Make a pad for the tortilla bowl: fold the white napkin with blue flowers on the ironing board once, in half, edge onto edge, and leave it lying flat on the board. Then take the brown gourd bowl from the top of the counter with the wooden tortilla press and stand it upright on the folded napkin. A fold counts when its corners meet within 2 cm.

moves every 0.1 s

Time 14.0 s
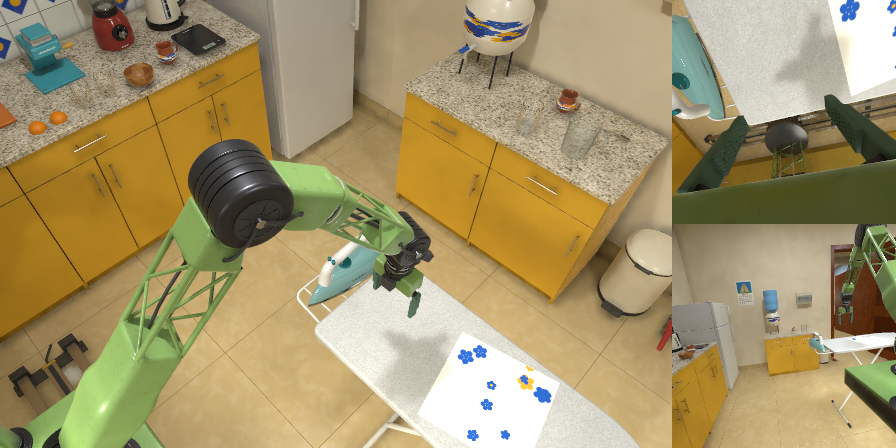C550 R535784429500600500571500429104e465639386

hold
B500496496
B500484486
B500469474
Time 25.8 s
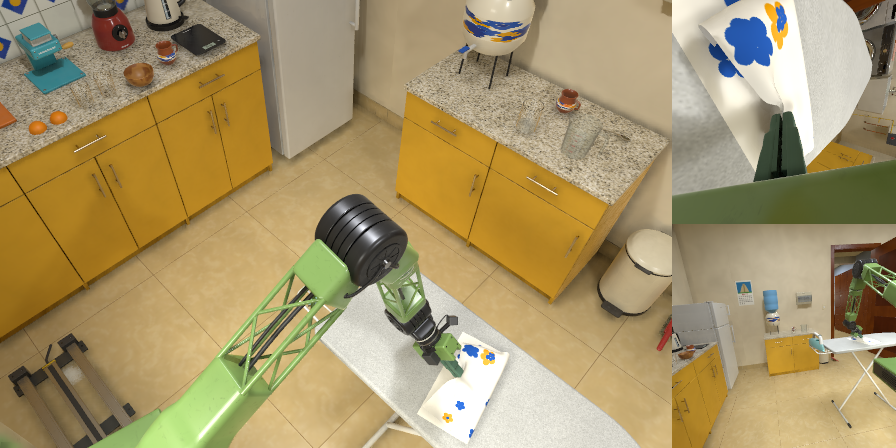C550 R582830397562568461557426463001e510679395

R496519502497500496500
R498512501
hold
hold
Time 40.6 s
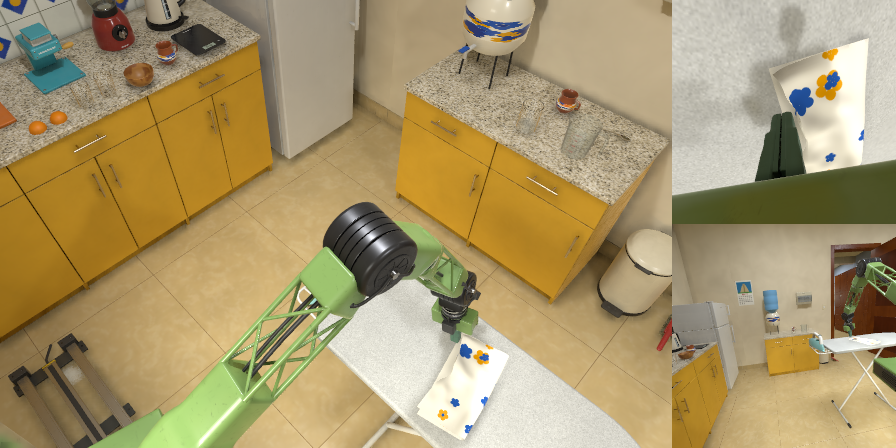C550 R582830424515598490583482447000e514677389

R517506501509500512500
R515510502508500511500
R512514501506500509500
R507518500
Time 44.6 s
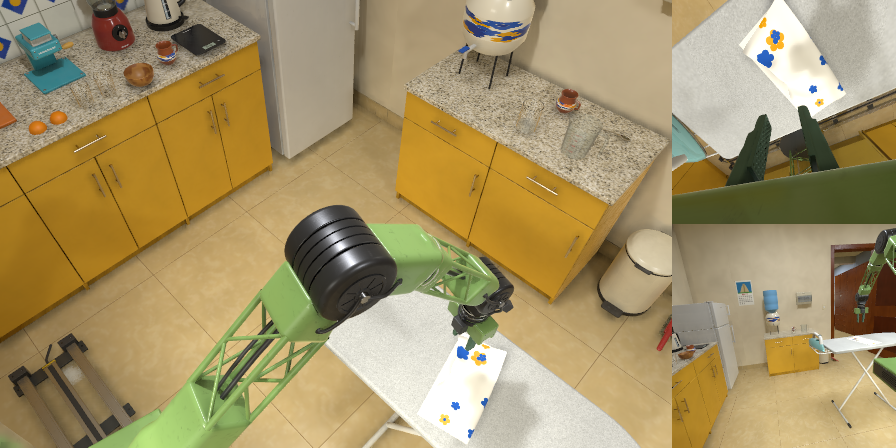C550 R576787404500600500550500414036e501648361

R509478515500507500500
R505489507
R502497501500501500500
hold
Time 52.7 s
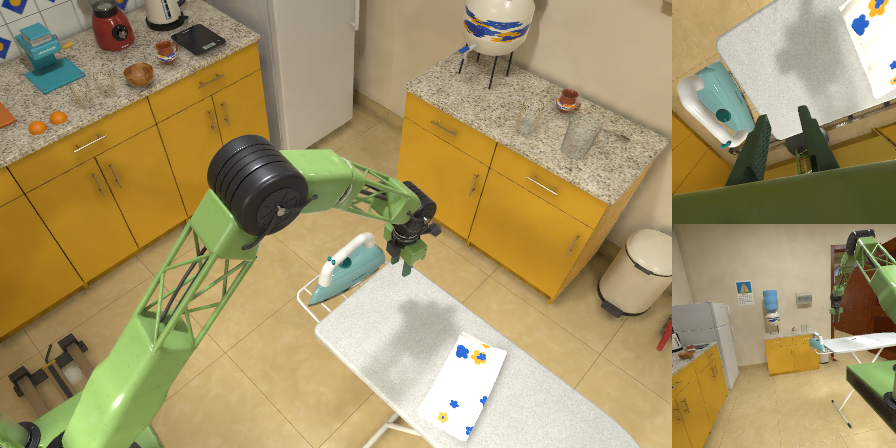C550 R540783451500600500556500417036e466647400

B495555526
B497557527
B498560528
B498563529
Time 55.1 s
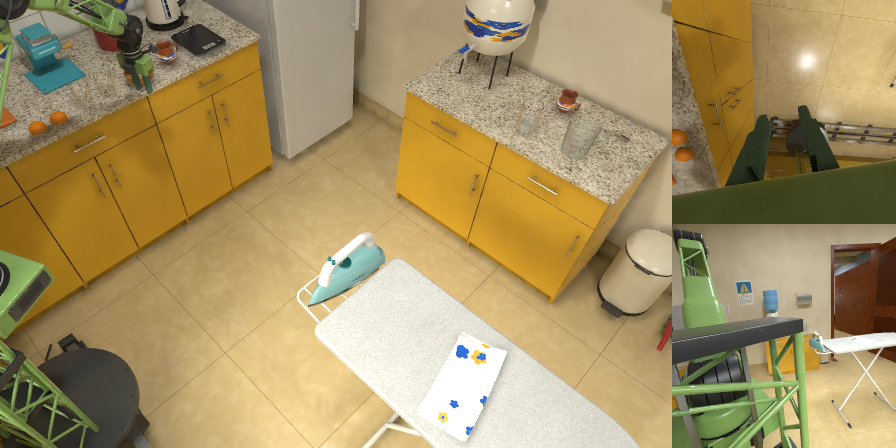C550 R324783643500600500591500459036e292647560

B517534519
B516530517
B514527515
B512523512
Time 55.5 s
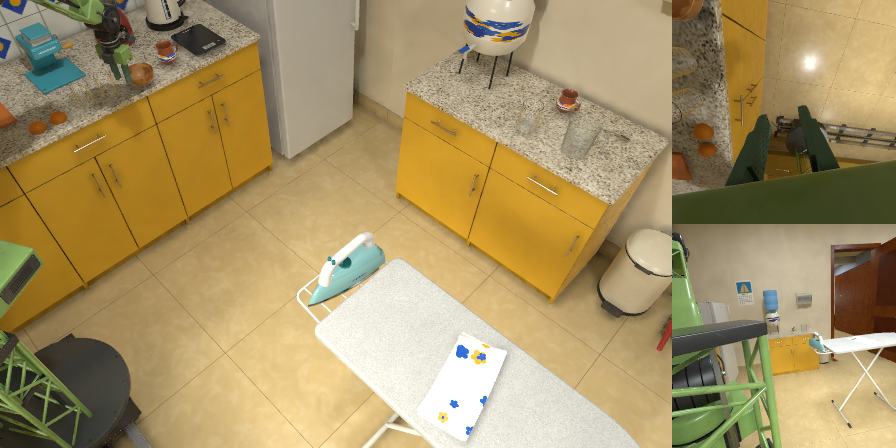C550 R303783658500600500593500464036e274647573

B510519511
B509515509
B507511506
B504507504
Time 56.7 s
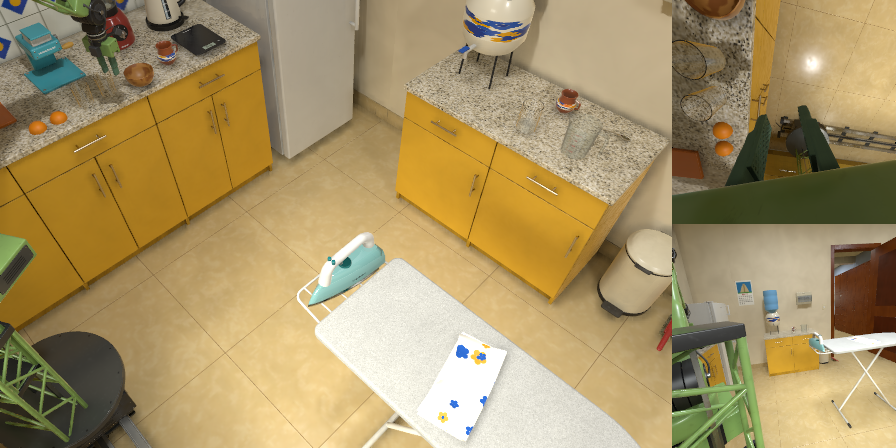C550 R291784669500600500594500467036e265648581

R508513533501500502500
R510514539501500502500
R511514544501501502500
R512516546501501503500
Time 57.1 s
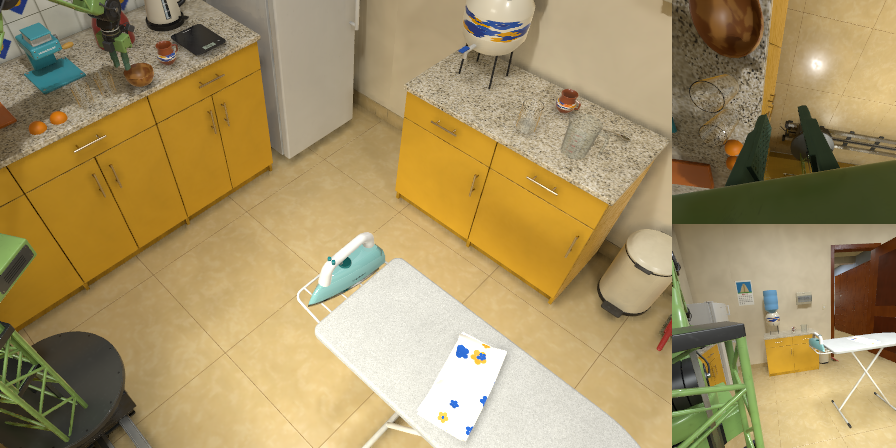C550 R295790687496600500594504466036e269661593

R512516545502500503500
R512516545502500502500
R511519544502500502500
R511524542502500502500
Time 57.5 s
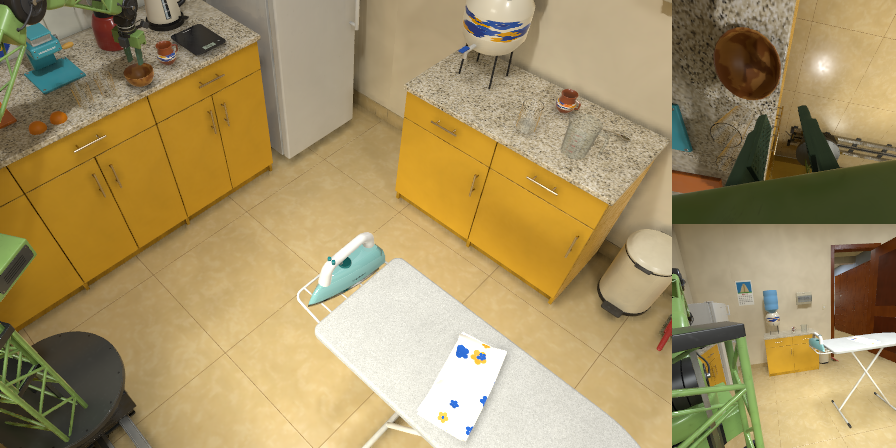C550 R299797704493600502594508466036e274678606

R511530535
R509534527501501501500
R507530517
R505523509
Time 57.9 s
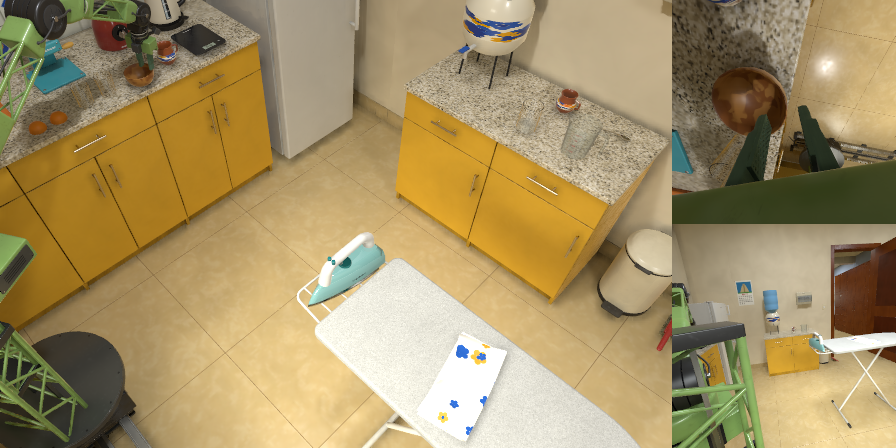C550 R304810716491600503593510466036e278696616

R502512503
hold
R500499500
hold
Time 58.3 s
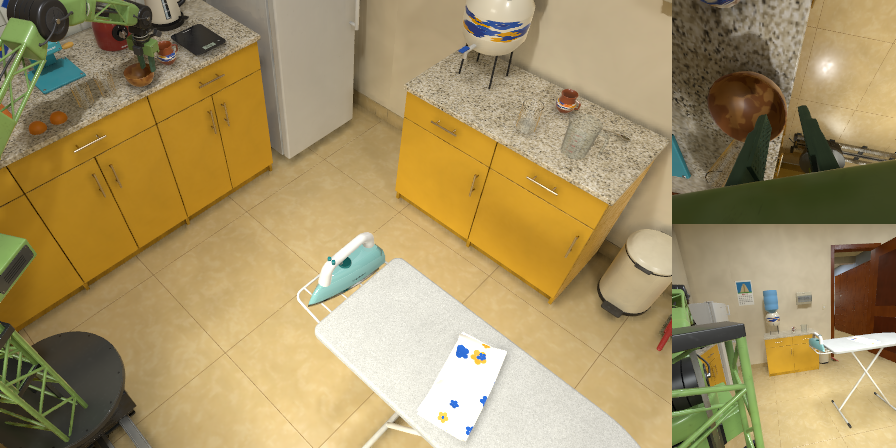C550 R304813717491600503593510466036e278698617

hold
hold
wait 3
R500507500
R499514500
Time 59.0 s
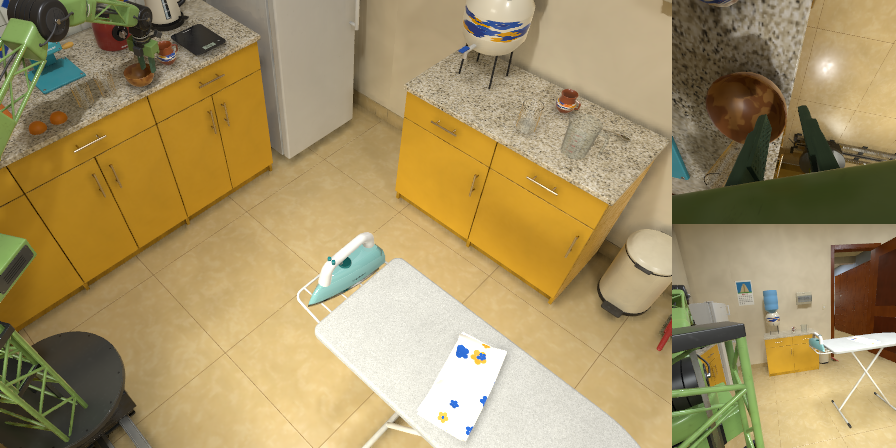C550 R304814717491600504593510466036e278699617

R499520501
R498522501
R498521500
R499517500
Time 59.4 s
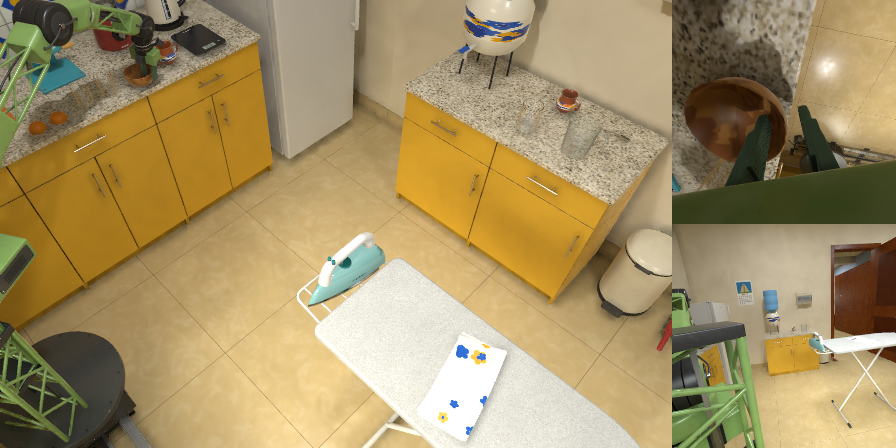C550 R303824717491600503593510466036e279704619

R500508500
R500503501
hold
hold
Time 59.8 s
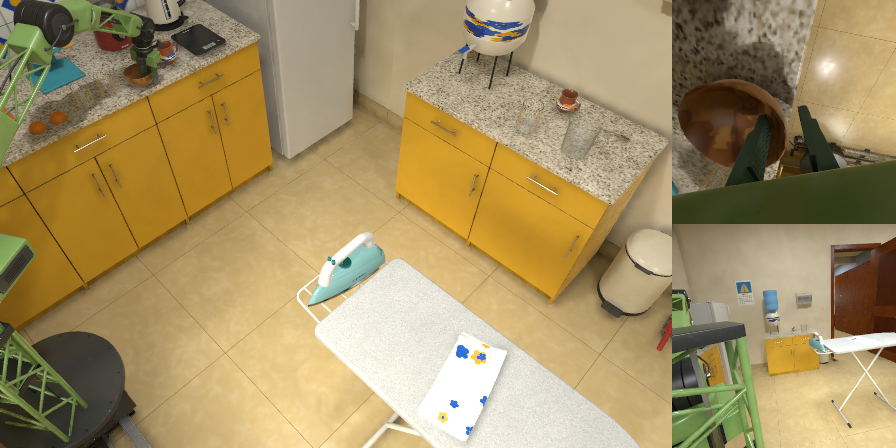C550 R303825718491600503593510466036e279705620

R500501500500500500464
hold
hold
hold
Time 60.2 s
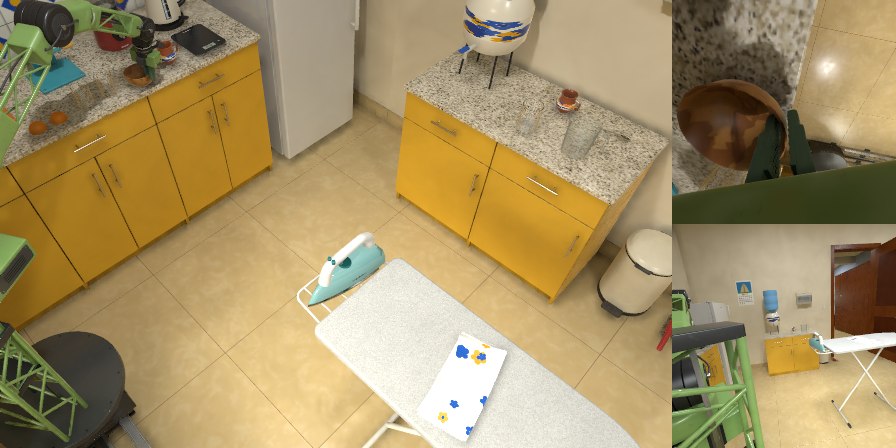C550 R303826718491600503593510466012e279705620

hold
hold
hold
hold
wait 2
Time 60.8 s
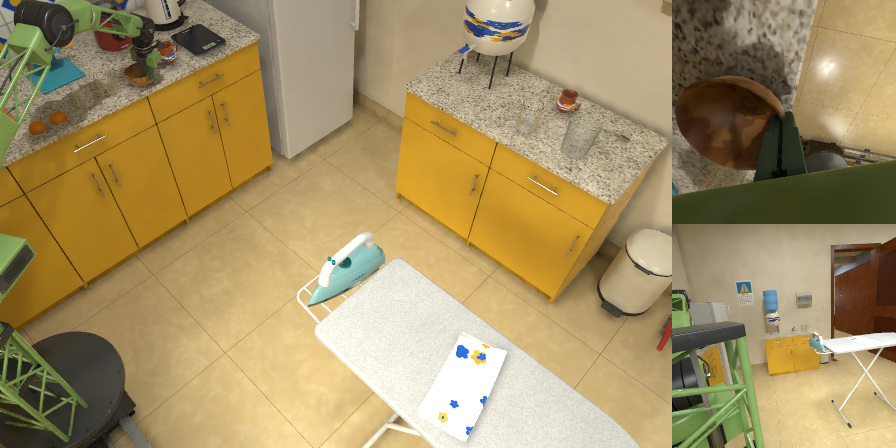C550 R303826718491600503593510466001e279705620

R501492498
R503483495
R504474493
R505468493
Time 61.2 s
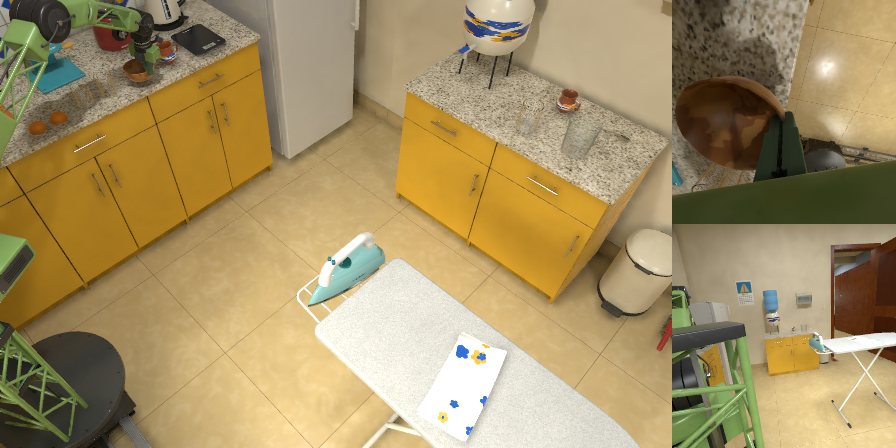C550 R305817716491600504593510466001e279700617

R504462494
R502456495
R500454492
R498456486
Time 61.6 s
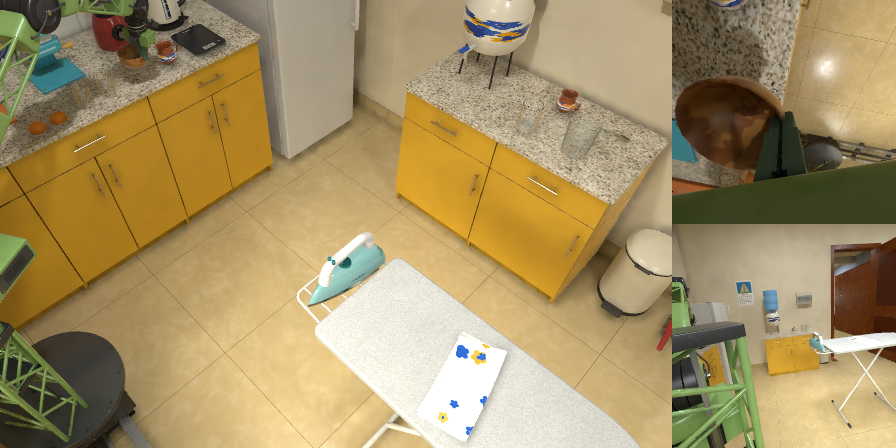C550 R305798712491600504593510466001e278689611

R494465473
R489475462
R486483456
R486488454
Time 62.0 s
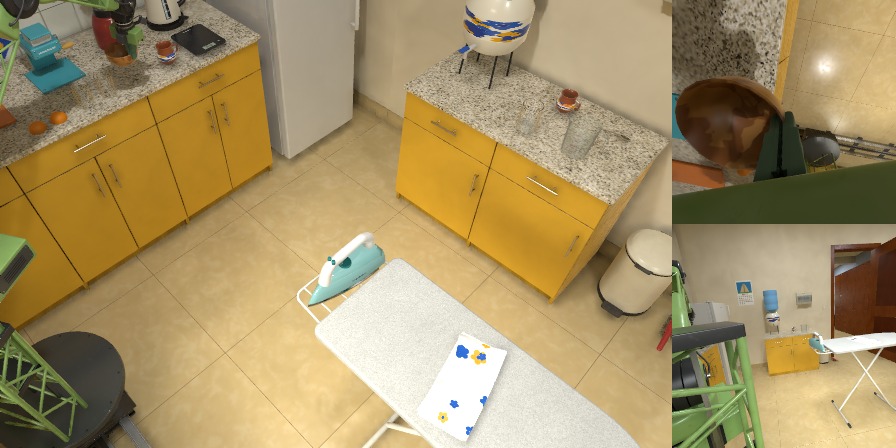C550 R300788695491600504593510466001e275670599

R486490454
R485490454
R485490454
R486491456
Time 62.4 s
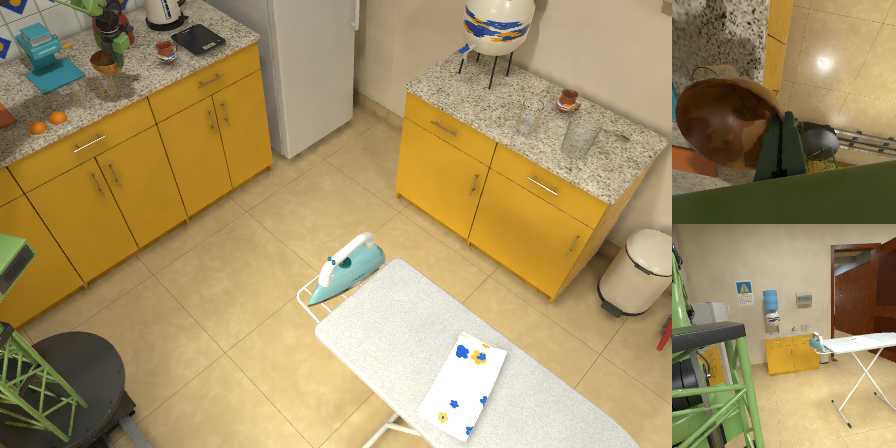C550 R294784675491600504593510466001e271654586

R489492464
R492495474
R496498487
hold
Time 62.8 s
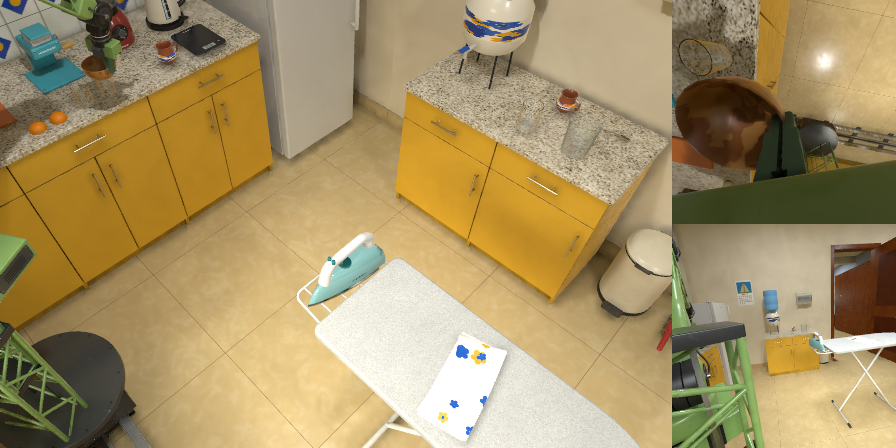C550 R292782665491600504593510466001e268647578

hold
hold
hold
B499497497
B496493493
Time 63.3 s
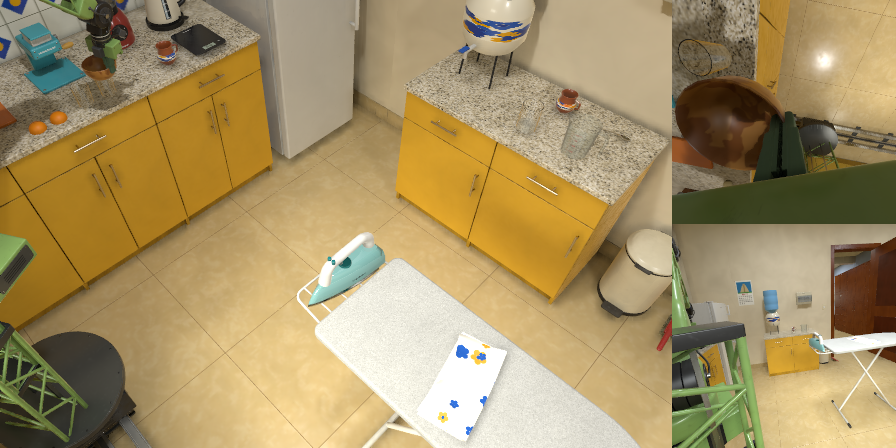C550 R292782665491600503593509465001e269647578

B493489487
B491485482
R500500500 B488480477
B486475472
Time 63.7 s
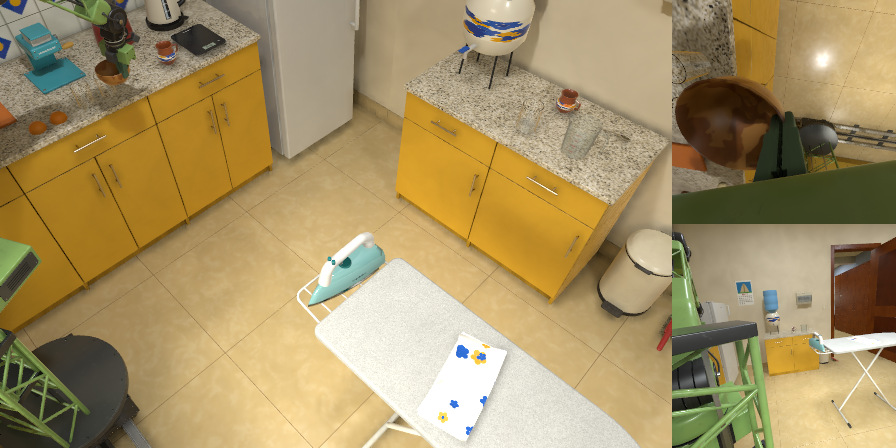C550 R308782656491600504591510461001e281647570

B485470468
B483465463
B481461459
B481456456
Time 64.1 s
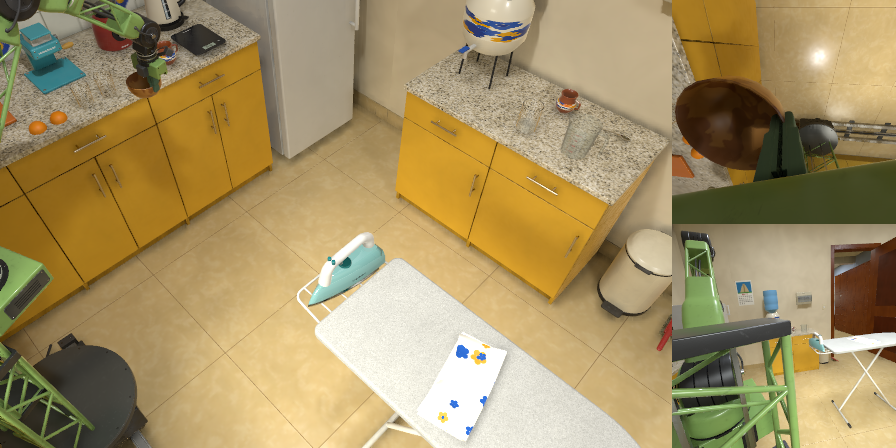C550 R338782638491600505587510452001e306647552

B481452452
B481448449
B483443447
B484439445
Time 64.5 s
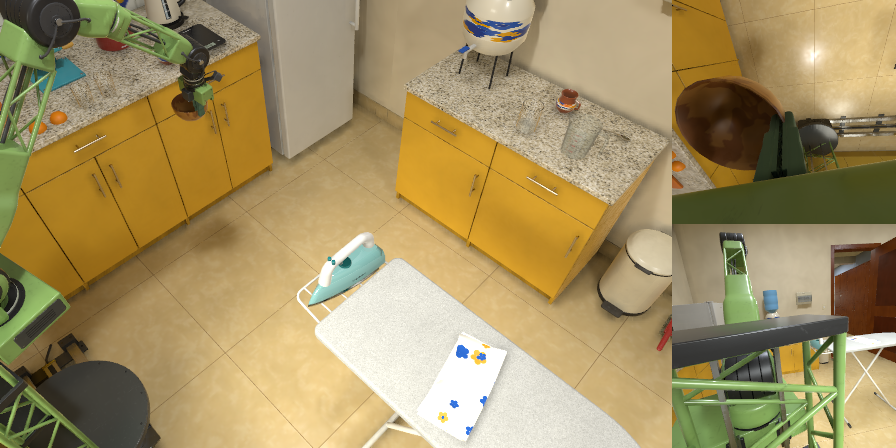C550 R390782600492600506578510438001e340647524

B485437443
B488435441
B492433440
B495432440
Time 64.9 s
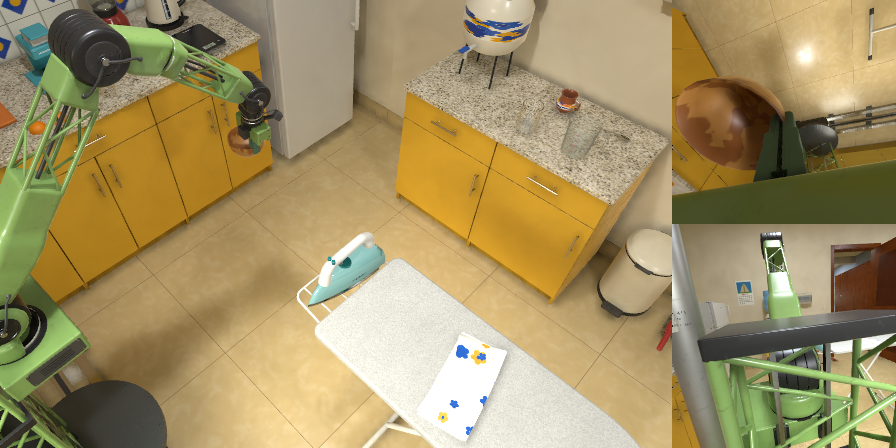C550 R441782554494600507565510425001e378647488

B497432441
B500433441
B503435442
B506437443
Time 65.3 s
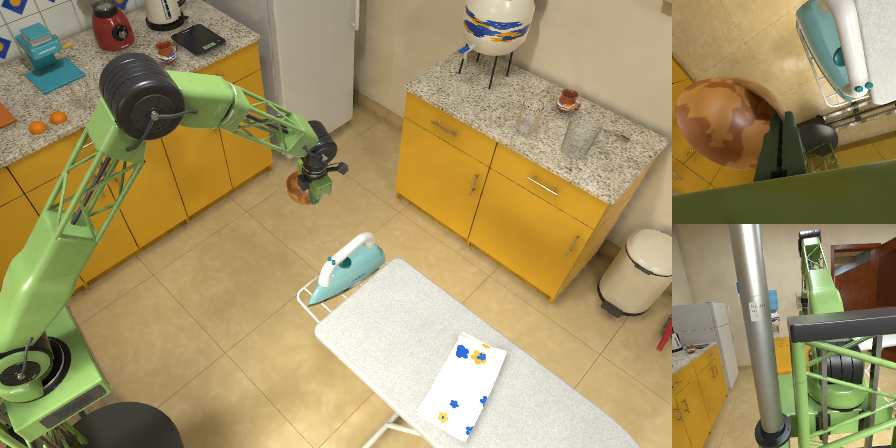C550 R487782501495600509551510414001e414647448

B509440446
B511443448
B512447451
B513452454
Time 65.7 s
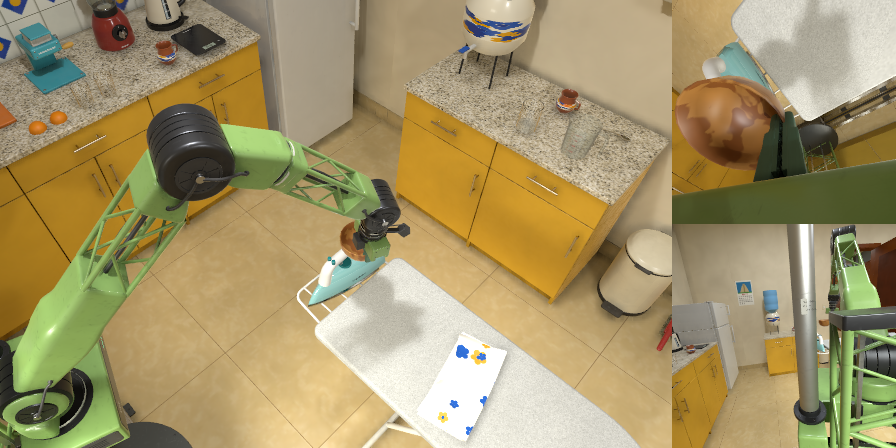C550 R523782452496600509536510407001e442647411

B514457457
B514462461
B513467466
B512472470
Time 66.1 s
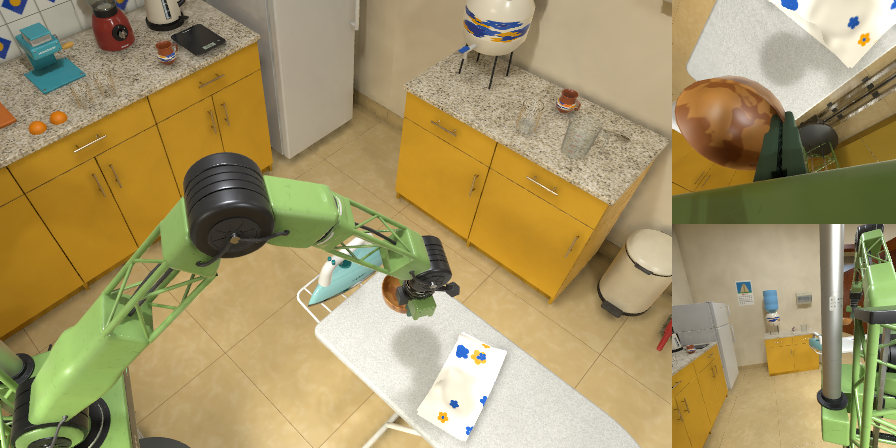C550 R546782414497599510525510404001e460647384

B510477475
B509481480
B507486485
B504491490
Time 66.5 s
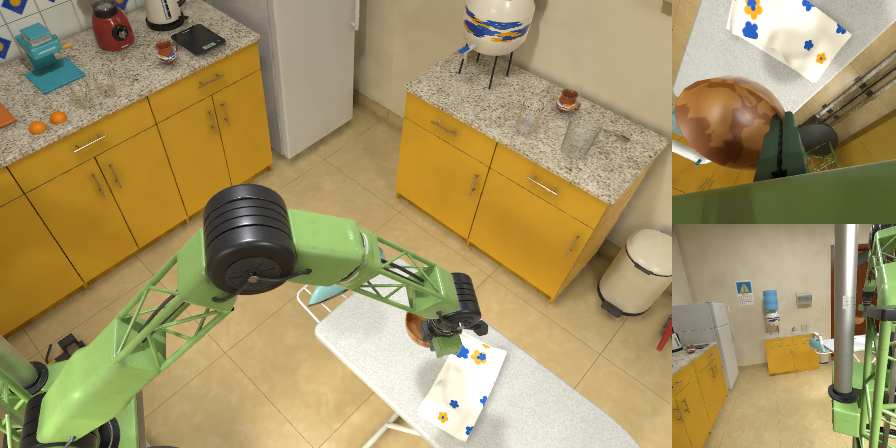C550 R556782393498600510518510402001e469647369

B502496495
hold
hold
hold
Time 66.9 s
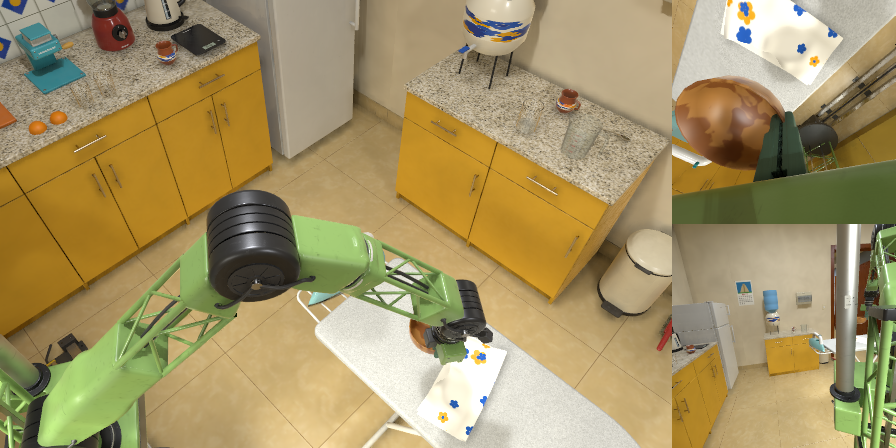C550 R557782391498600510517510402001e470647367

hold
R508509498
R516519495
R525531493
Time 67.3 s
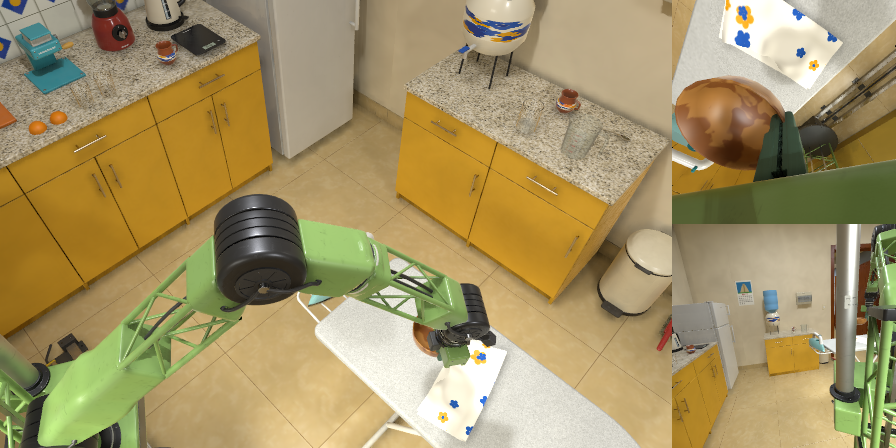C550 R561786390498600509517510402001e474650367

R530537492
R533540491
R534541491
R532541491
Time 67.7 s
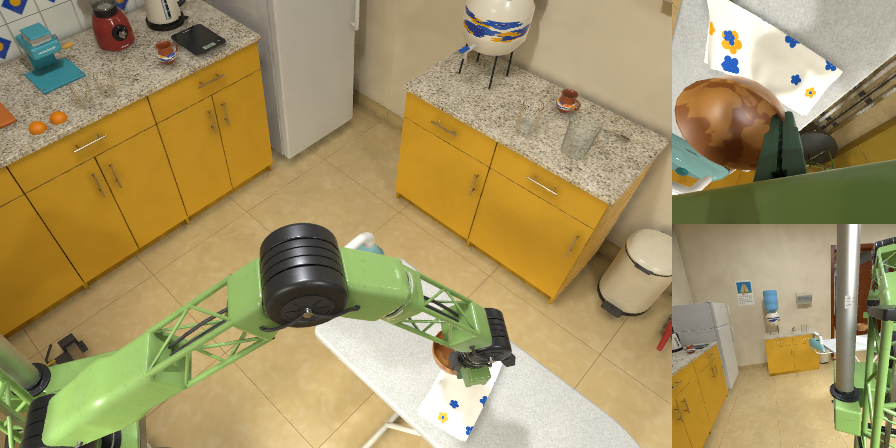C550 R575803386498600510517510402001e489666366

R530543492
R522543493
R514541495
R507533498
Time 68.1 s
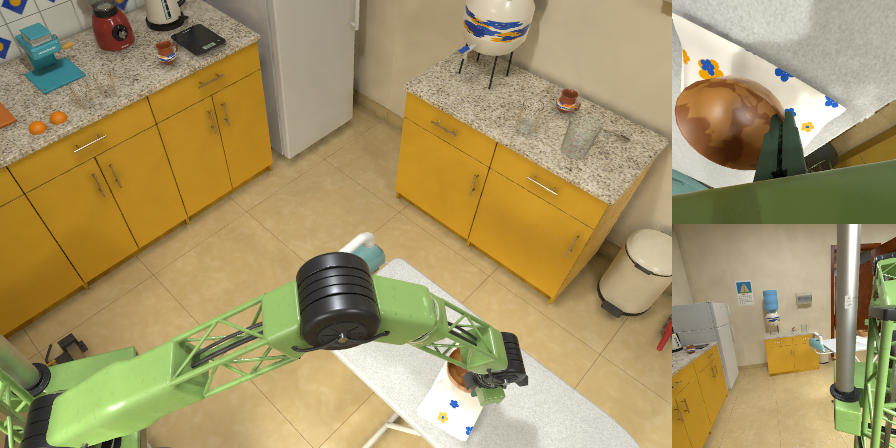C550 R585822383498600510517510402001e501682365

R503525499
R501518500
R500513500
R500507500
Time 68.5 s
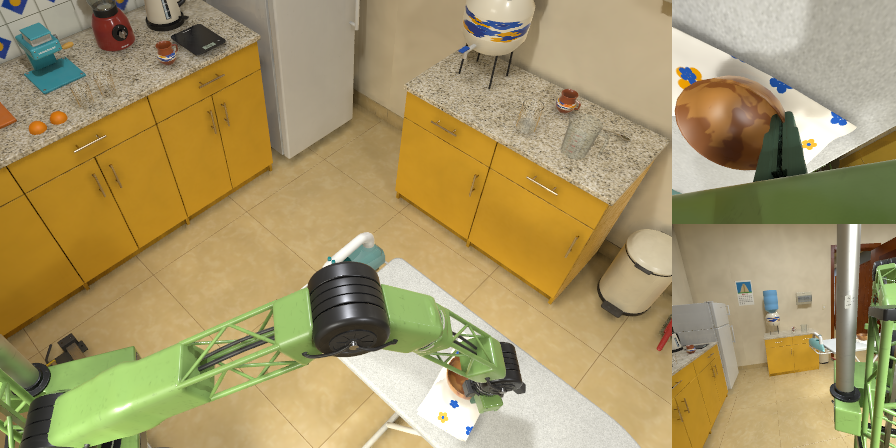C550 R586831383498600510517510402001e505687365

R500502500
hold
hold
hold
